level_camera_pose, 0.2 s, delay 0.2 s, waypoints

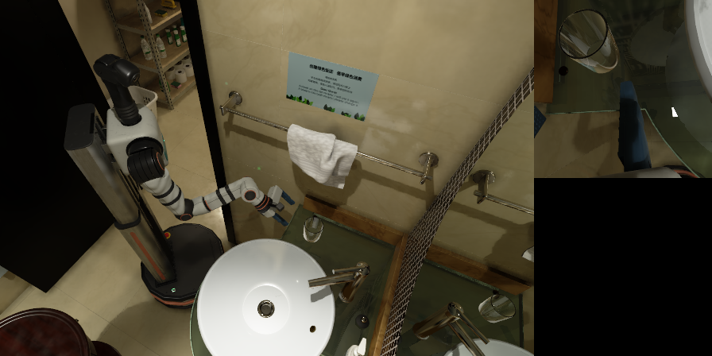R 75 1052 636, 67 71 -20, -30 1 -96, 96. Camera 1180, 0 77 64, 100 0 0
R519763409567571480470501404096

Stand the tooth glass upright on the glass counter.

done
